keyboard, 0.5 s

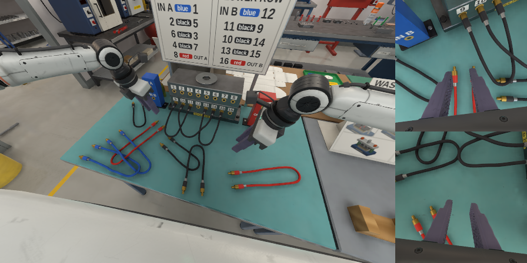R 148 405 259, -27 95 16, 50 0 87, 34. L -200 401 441, 16 96 22, 85 -2 -52, 33. Base. Head 10 52. Camera 1362, 0 79 62, 100 0 0

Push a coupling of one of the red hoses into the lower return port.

R> d15 f11 s37 q19 L> a29 f6 s14 i1 e4
